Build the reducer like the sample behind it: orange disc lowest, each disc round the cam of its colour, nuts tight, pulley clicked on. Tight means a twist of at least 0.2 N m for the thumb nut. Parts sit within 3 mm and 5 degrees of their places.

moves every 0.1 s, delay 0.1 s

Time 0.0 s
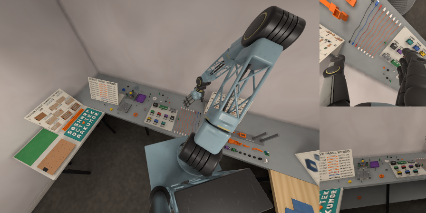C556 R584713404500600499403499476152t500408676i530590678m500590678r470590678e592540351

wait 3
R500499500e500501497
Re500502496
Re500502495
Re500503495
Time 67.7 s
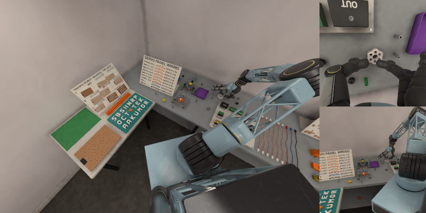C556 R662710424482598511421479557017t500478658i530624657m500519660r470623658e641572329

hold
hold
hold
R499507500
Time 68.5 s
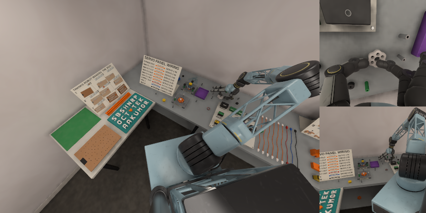C556 R661715424483598512420479557017t500478658i530624657m500519660r470623658e641574331

R500506499
R500502500
hold
R500500500
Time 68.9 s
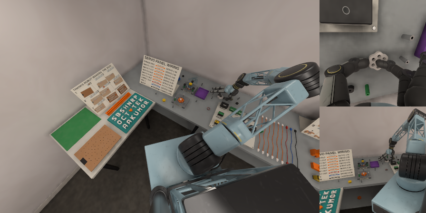C556 R662717424483598512420479557017t500478658i530624657m500519660r470623658e642576332

hold
Rt500502500m500498500r500501499
Rt500505500m500495500
Rt500505500m500495500
Rt500505500m500495500r500502498
Rt500500499i500500501m500497498
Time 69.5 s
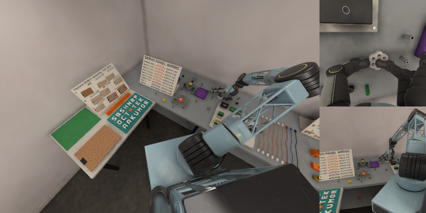C556 R662717424483598512420479557012t500481659i530624657m500517661r470622659e642576332

Rt500502497i500496504m500493495r500499500
Rt500504496i500493506m500489493r500496504
Rt500506496i500493506r500493506
R500498500i500492506r500493505
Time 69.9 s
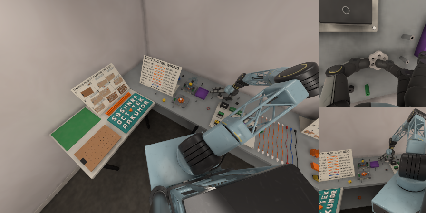C556 R662717424483598512420479557012t500480658i530620661m500516660r470618663e642576332

R500489500i500492506r500493505
R498479500i500492506r500493505
R488475498500499500500i500492505r500493504
R476477497500496500500i500492505
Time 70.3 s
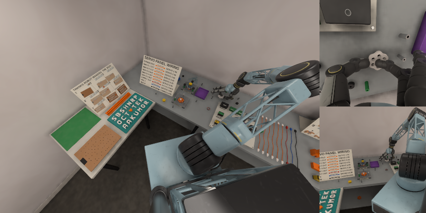C556 R661711424483598512420479557012t500480658i530611668m500516660r470609669e640570330

R460480495500494500500i500492505r500497502
R447482494500492500500i500492504r500495503
R440485493500491500500
R438488493500490500500i500496502r500498501e482477500
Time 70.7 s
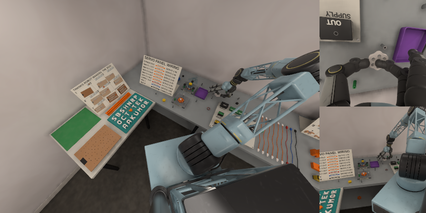C556 R642703422483598511415479548012t500480658i530600674m500516660r470603673e632557329

R437491493499490501500i500495502r500499500
R438492493499490501500
R437493493500490501500r500498501
R437495493500490501500r500496502
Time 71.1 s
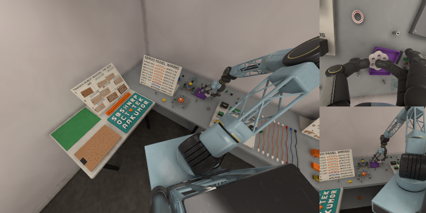C556 R614699419481598508409480535012t500480658i530595676m500516660r470600674e623548331

R437497493499490501500
R436498493499490501500
R436499493500490500500
R438501492500491500500
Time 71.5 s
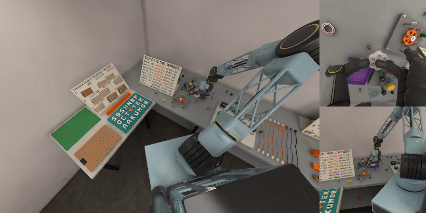C556 R587697415480598505404479521012t500480658i530595676m500516660r470597676e612542336

R440505493500491501500
R444509493500491501500
R457512495500493501500
R472514497500496500500
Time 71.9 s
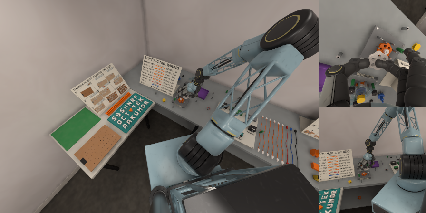C556 R561700412480598502402479508012t500480658i530595676m500516660r470597676e602541345

R488510498499498500500
R497503500
R500499500500500501500
hold
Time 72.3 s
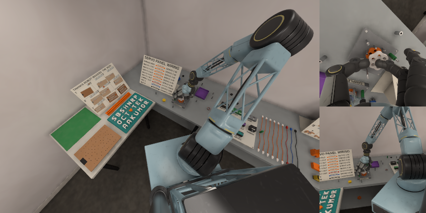C556 R556704412480598501402480505012t500480658i530594676m500516660r470597676e600543348

hold
hold
R499502500500500497500
R499504501500500494500
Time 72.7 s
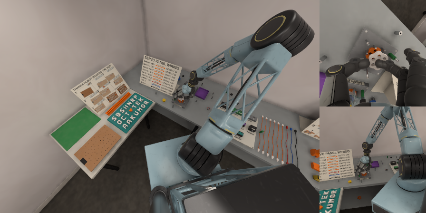C556 R557704411480598501402479506012t500480658i530594676m500516660r470597676e599542348

R498506501
R500507500
hold
hold
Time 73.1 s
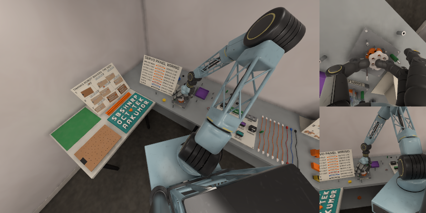C556 R556706412484599501401484506012t500480658i530594676m500516660r470597676e595542351

hold
hold
Rt500505497m500493496r500499500
Rt500502499m500497499
